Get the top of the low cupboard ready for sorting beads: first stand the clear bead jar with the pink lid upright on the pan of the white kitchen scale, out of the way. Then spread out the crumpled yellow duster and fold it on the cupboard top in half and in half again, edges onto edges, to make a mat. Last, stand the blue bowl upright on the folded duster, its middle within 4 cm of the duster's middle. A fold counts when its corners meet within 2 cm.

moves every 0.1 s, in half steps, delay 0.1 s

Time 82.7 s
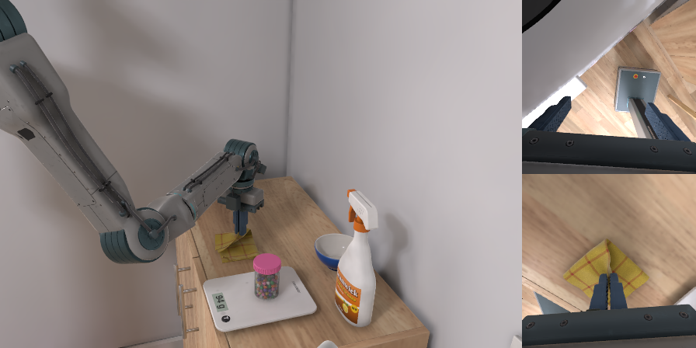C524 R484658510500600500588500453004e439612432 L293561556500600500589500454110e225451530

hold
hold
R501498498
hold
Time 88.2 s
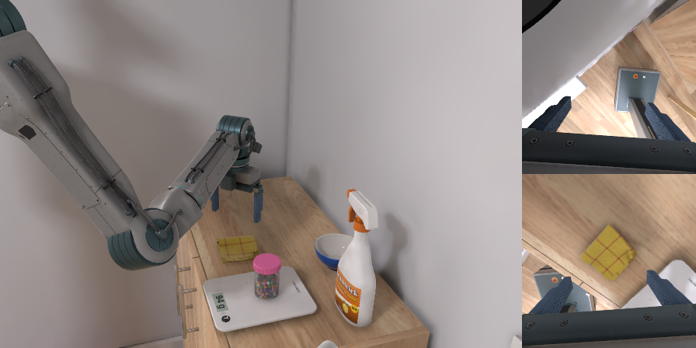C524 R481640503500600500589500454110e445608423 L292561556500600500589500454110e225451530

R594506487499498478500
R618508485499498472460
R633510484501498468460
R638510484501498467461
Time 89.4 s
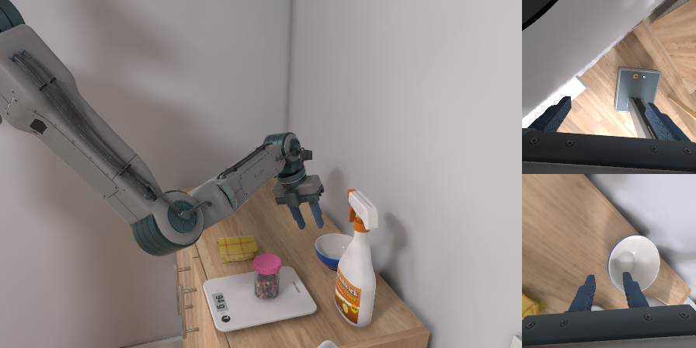C524 R529644497537593500584466457040e456600423 L293561556500600500589500454110e225451530

hold
hold
R508522501
R517548500
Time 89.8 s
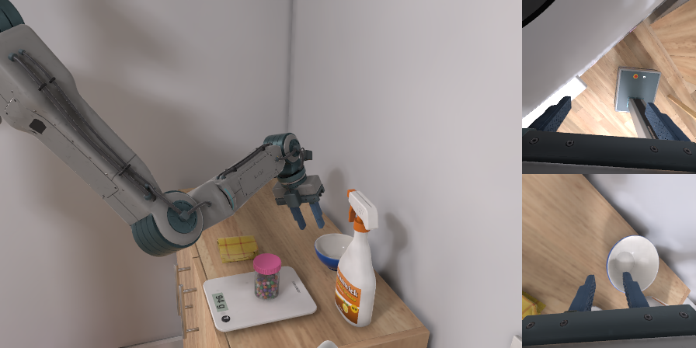C524 R529644497538593500583466457040e456600422 L293561556500600500589500454110e225451530

R523564500
R524564498500500500496
R522556499
R518546498
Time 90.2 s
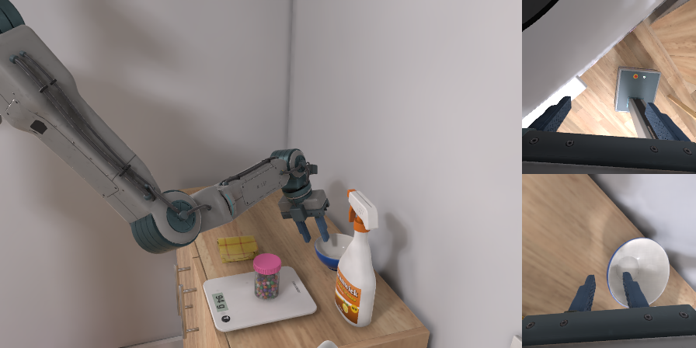C524 R533655497538593500584466457040e455602426 L293561556500600500589500454110e225451530

R511528498
hold
hold
R498498499500500500464
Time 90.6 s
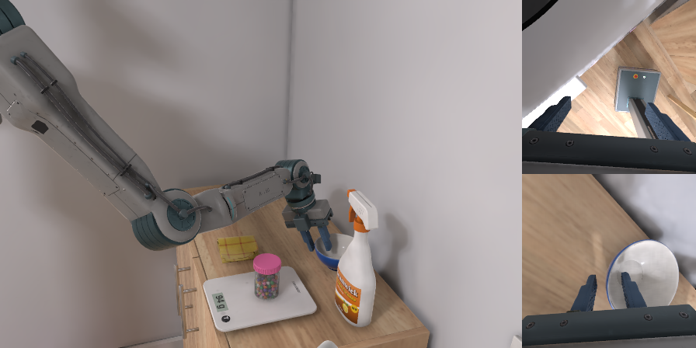C524 R535660497538593500584466457036e454602429 L293561556500600500589500454110e225451530

hold
hold
hold
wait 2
R500470500
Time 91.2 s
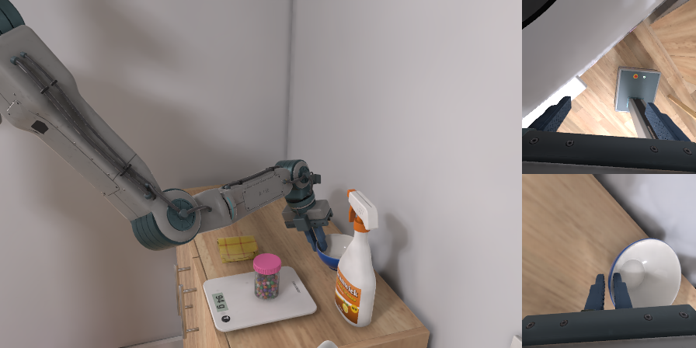C524 R535660497537593500584466457012e454602429 L293561556500600500589500454110e225451530

R496446501
R471430504
R439436510
R407454516
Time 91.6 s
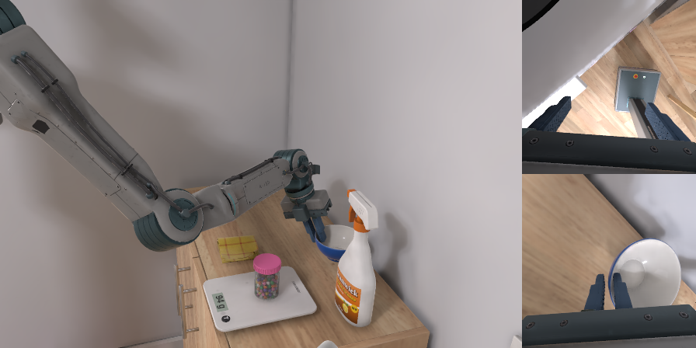C524 R533653498537593500584467457012e455601427 L293561556500600500589500454110e225451530

R387474519
R374488521
R370494524
R370494524
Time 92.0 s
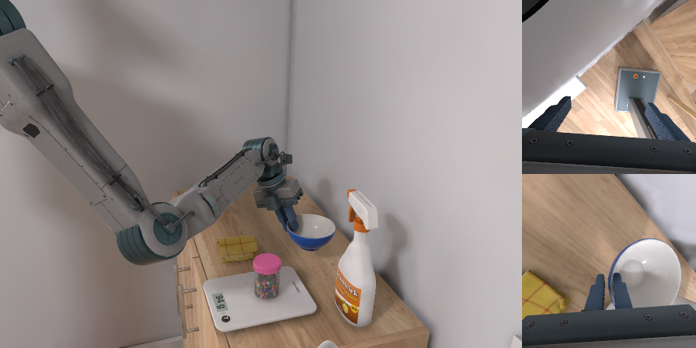C524 R514648501538593500584466457012e449606424 L293561556500600500589500454110e226451530

R370496524
R370494524
R370496524
R373494522
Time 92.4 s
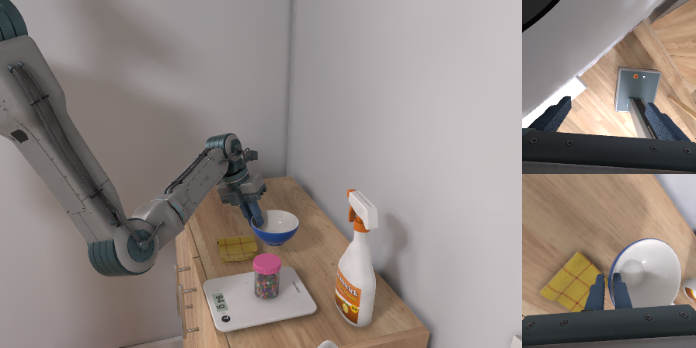C524 R492648506538593500584466457012e435614425 L293561556500600500589500454110e226451530

R382500521
R409516516
R442536509
R471544503
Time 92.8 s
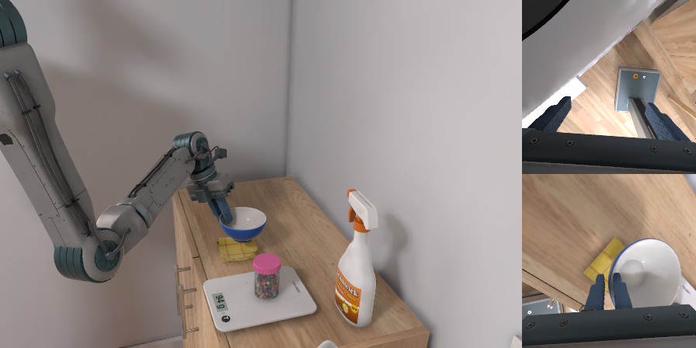C524 R474650510537593500584466457012e417621430 L292561556500600500589500454110e226451530

R489540500
R499534497
R499530497501500498523
R499520497
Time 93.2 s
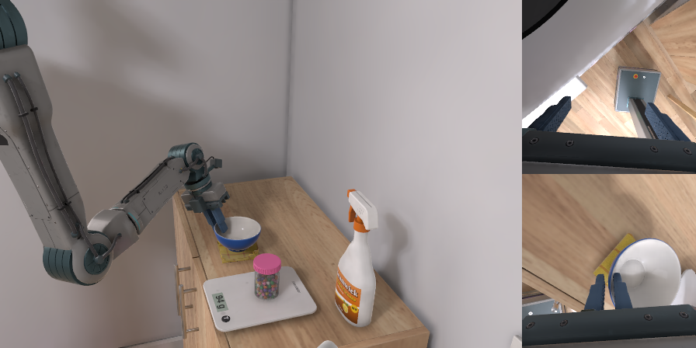C524 R472657510537593500584466457012e412622430 L292561556500600500589500454110e225451530

hold
hold
hold
hold
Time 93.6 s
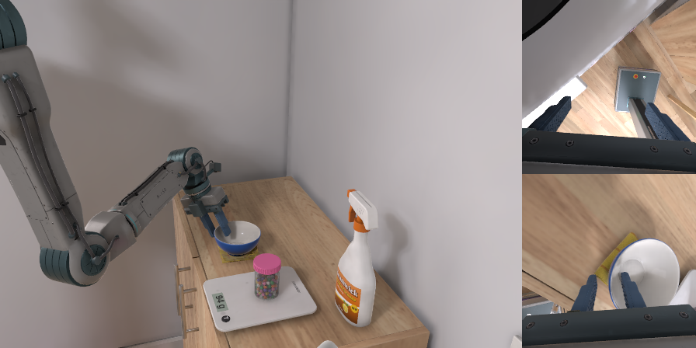C524 R471659510538592500583466457035e411623430 L292561556500600500589500454110e226451530

hold
hold
hold
R492476499
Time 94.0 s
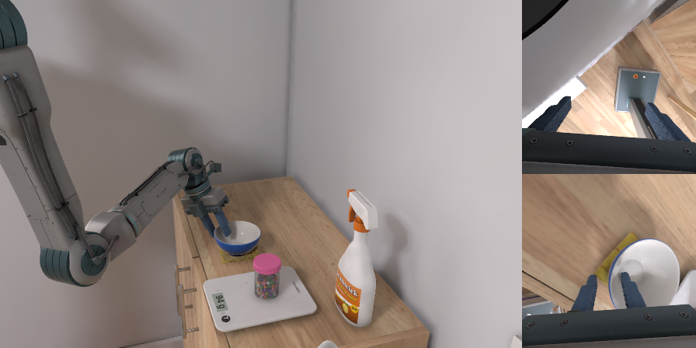C524 R471659510538592500583466457035e411623430 L292561556500600500589500454110e226451530

R484454498
R474432497
R466422494499500502524
R457418484503500510500
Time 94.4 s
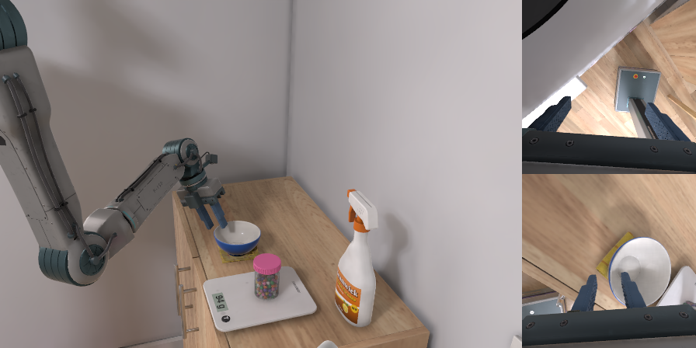C524 R468651510538592501583466457035e410623430 L292561556500600500589500454110e226451530

R447418475508500520540
R442426460514502531540
R440434453517502536540
R447448453515500535540
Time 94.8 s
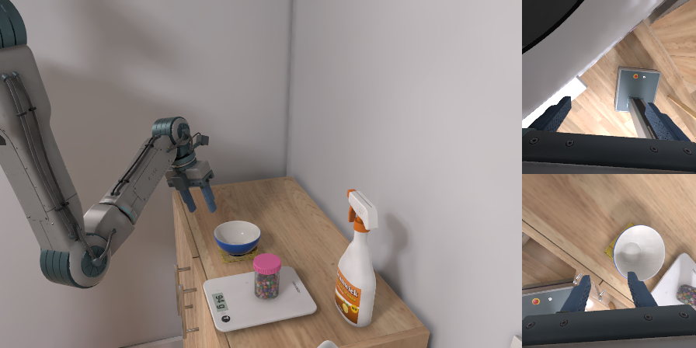C524 R461640507530595505586475455054e412622428 L292561556500600500589500454110e226451530

R458462462511500527535
R475476476507500517500
R485488488
hold
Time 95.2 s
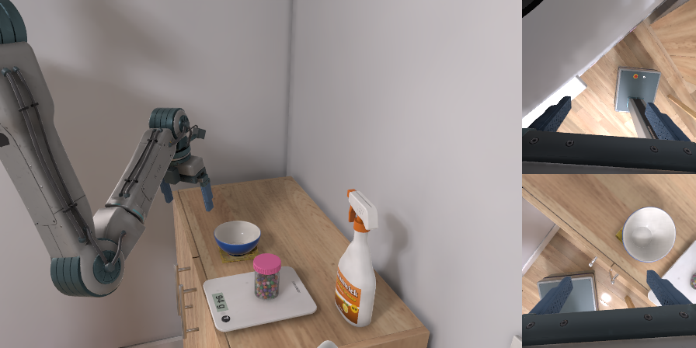C524 R453632501513598512588494454110e421619417 L292561556500600500589500454110e226451530

hold
hold
hold
hold
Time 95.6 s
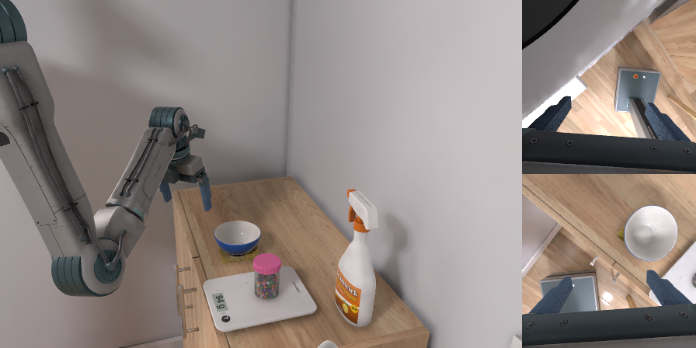C524 R452632501513598512588494454110e422619416 L292561556500600500589500454110e226451530

hold
R501500496
hold
hold
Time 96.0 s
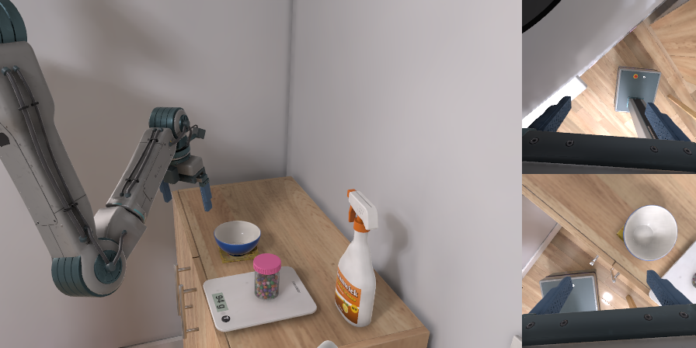C524 R452632500513598512588495454110e422619416 L292561556500600500589500454110e226451530

R501498498
hold
hold
hold
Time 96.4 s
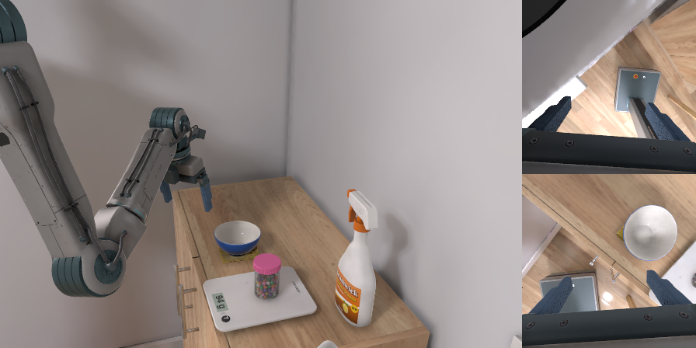C524 R452632500512598512588495454110e423619416 L292561556500600500589500454110e226451530

hold
hold
hold
hold
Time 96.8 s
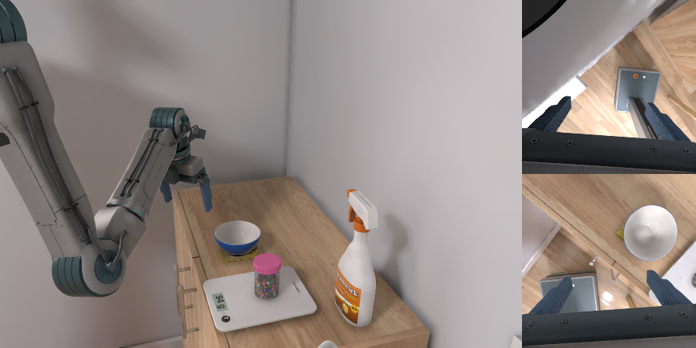C524 R453632500512598512588495454110e423619416 L292561556500600500589500454110e226451530

done
